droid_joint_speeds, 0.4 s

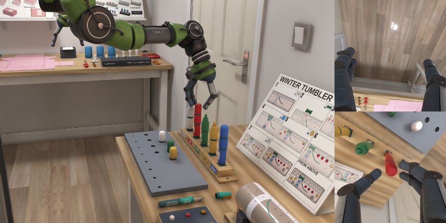R joints -13 19 70 -34 -78 -104, 595 -145 148, -3 8 -100, -53 84 9, 33, tips 0 -26 145, 12 24 147, -12 25 147. L joints 65 31 64 -38 -110 -74, 253 741 238, 0 0 -100, -100 0 0, 126, tips 0 75 145, 12 -74 147, -12 -74 147. Torso joints 841. Base. Camera 72 -1178 519, 34 88 -33, 93 -36 2

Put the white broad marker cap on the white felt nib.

[-0.11, -0.24, 0.44, 0.00, -0.22, -0.02, 0.73, 0.000, 0.000, 0.000, 0.000, 0.003, 0.000, 0.000, 0.000, 0.000, 0.00, 0.00, 0.00, 0.00, 0.00, 0.00, 0.00, 0.000, 0.000, 0.000, 0.000, 0.000, 0.000, 0.000, 0.000, 0.000, 0.000, 0.000, 0.000, 0.000]
